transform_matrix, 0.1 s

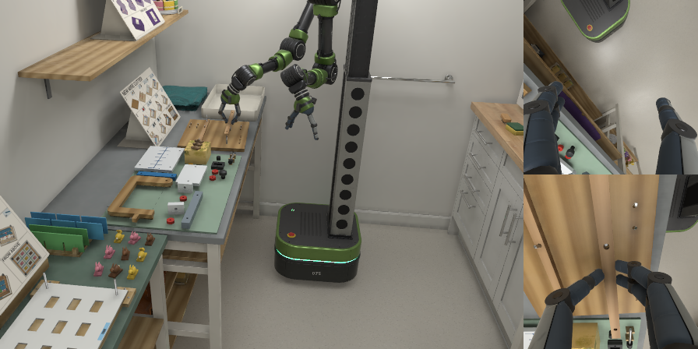R 483 219 91, 1 0 -100, -100 -4 -1, 13, tips 0 -17 145, 12 13 147, -12 13 147. L 137 488 167, 0 -6 -100, -78 62 -4, 126, tips 0 75 145, 12 -74 147, -12 -74 147. Base. Camera 165 2420 949, 6 -89 -46, -100 -9 3
right matrix: 0.042 -0.999 0.014 0.483 -0.999 -0.042 0.002 0.219 -0.002 -0.014 -1.000 0.091; gripper: 0.013; thumb: 0.000 -0.017 0.145; index: 0.012 0.013 0.147; middle: -0.012 0.013 0.147
left matrix: -0.622 -0.783 -0.002 0.137 -0.781 0.621 -0.061 0.488 0.050 -0.036 -0.998 0.167; gripper: 0.126; thumb: 0.000 0.075 0.145; index: 0.012 -0.074 0.147; middle: -0.012 -0.074 0.147
base: 0.000 0.000 0.000

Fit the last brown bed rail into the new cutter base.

right matrix: 0.042 -0.999 0.013 0.483 -0.999 -0.042 0.004 0.218 -0.003 -0.013 -1.000 0.086; gripper: 0.000; thumb: 0.000 -0.002 0.140; index: 0.012 -0.001 0.141; middle: -0.012 -0.001 0.141
left matrix: -0.622 -0.783 -0.002 0.137 -0.781 0.621 -0.061 0.488 0.049 -0.036 -0.998 0.167
